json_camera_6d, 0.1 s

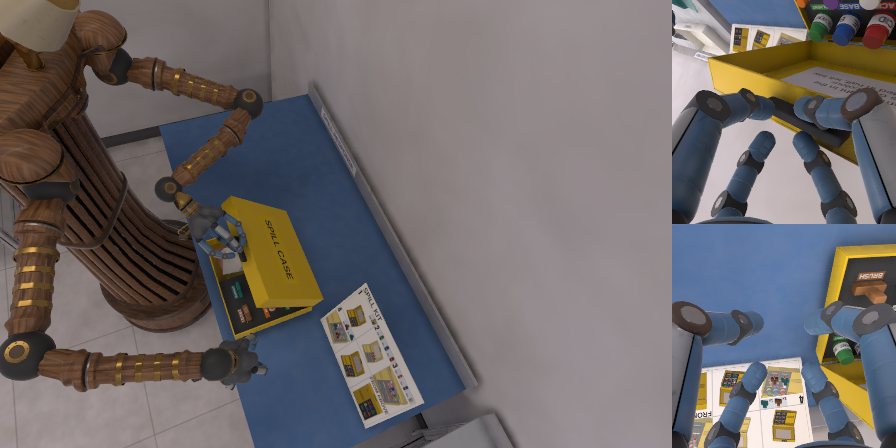R -282 429 1266, 5 29 96, 39 -89 25, 60, tips 0 -40 179, 40 0 179, 0 40 179, -39 0 179. L -338 80 1356, 66 67 33, -47 3 88, 34, tips 0 27 179, 26 0 179, 0 -26 179, -26 0 179. Base. Camera 2392, 11 -49 -86
{"right": {"position": [-0.282, 0.429, 1.266], "rotation": [-0.921, -0.356, 0.160, 0.387, -0.889, 0.246], "gripper": 0.060, "thumb": [0.000, -0.040, 0.179], "index": [0.040, 0.000, 0.179], "middle": [0.000, 0.040, 0.179], "ring": [-0.039, 0.000, 0.179]}, "left": {"position": [-0.338, 0.080, 1.356], "rotation": [-0.577, 0.742, -0.341, -0.475, 0.035, 0.880], "gripper": 0.034, "thumb": [0.000, 0.027, 0.179], "index": [0.026, 0.000, 0.179], "middle": [0.000, -0.026, 0.179], "ring": [-0.026, 0.000, 0.179]}, "base": [0.000, 0.000, 0.000]}

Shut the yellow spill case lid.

{"right": {"position": [-0.282, 0.429, 1.266], "rotation": [-0.921, -0.356, 0.160, 0.387, -0.889, 0.246], "gripper": 0.060, "thumb": [0.000, -0.040, 0.178], "index": [0.040, 0.000, 0.179], "middle": [0.000, 0.040, 0.179], "ring": [-0.040, 0.000, 0.179]}, "left": {"position": [-0.369, 0.102, 1.372], "rotation": [-0.573, 0.782, -0.245, -0.374, 0.016, 0.927], "gripper": 0.033, "thumb": [0.000, 0.026, 0.179], "index": [0.026, 0.000, 0.179], "middle": [0.000, -0.026, 0.179], "ring": [-0.026, 0.001, 0.179]}, "base": [0.000, 0.000, 0.000]}
